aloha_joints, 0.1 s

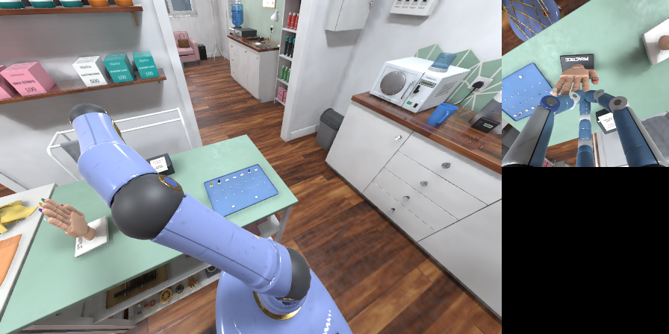R joints -61 41 -50 65 30 87 -17, 504 308 267, 0 0 -100, 82 57 0, 2, tips 0 -9 147, 7 5 147, -9 5 148. Torso joints 526. Base. Camera 13 117 731, 62 -30 -72, -43 -90 0
[-1.070, 0.714, -0.879, 1.130, 0.527, 1.515, -0.304, 0.01, 0.000, -0.009, 0.147, 0.007, 0.005, 0.147, -0.009, 0.005, 0.148, 0.526, 0.000, 0.000, 0.000]

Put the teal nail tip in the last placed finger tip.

[-1.060, 0.720, -0.876, 1.123, 0.530, 1.515, -0.307, 0.00, 0.000, -0.006, 0.145, 0.003, 0.004, 0.145, -0.004, 0.001, 0.145, 0.526, 0.000, 0.000, 0.000]
